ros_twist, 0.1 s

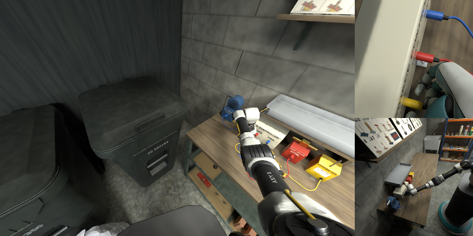R 518 -660 45, 66 -27 -70, -75 -24 -62, 15, tips 17 26 106, 17 68 108, 7 44 70, -10 40 62, -22 40 56. Base. Camera 97 -28 676, 70 -20 -68, -27 -96 1

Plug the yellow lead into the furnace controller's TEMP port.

twist: {linear: {x: -0.020, y: 0.040, z: 0.098}, angular: {x: 0.00, y: 0.00, z: 0.00}}
gripper: {position: 0.015}
thumb: {thumb_x: 0.000, thumb_y: 0.000, thumb_z: 0.000}
index: {index_x: 0.000, index_y: 0.000, index_z: 0.000}
middle: {middle_x: 0.000, middle_y: 0.000, middle_z: 0.000}
ring: {ring_x: 0.000, ring_y: -0.001, ring_z: 0.014}
little: {little_x: -0.002, little_y: 0.002, little_z: 0.009}
cmd_vel: {linear: {x: 0.000, y: 0.000}, angular: {z: 0.00}}
